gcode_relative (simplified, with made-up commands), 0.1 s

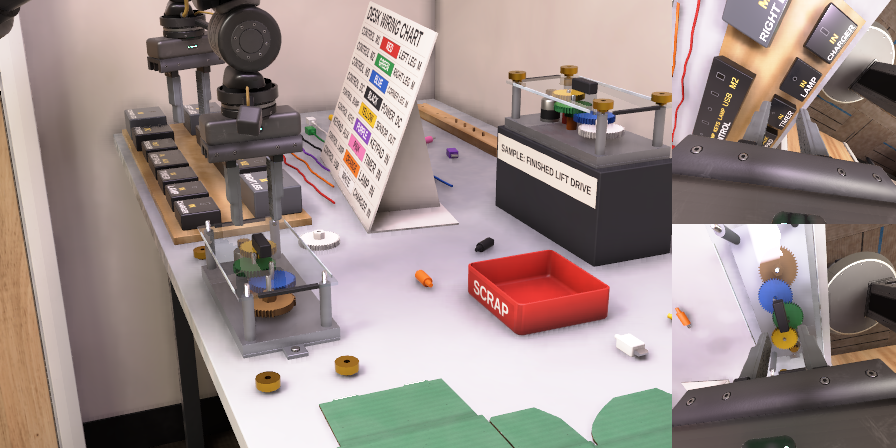R 447 -212 918, 0 0 -100, -100 -3 0, 36. L 433 192 954, 0 0 -100, -94 -33 0, 35. Base. Camera 251 -1207 1272, 27 90 -35, 95 -30 -3

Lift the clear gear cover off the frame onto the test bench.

T1 G91 G1 X-0.1 Y-2.2 Z-7.9
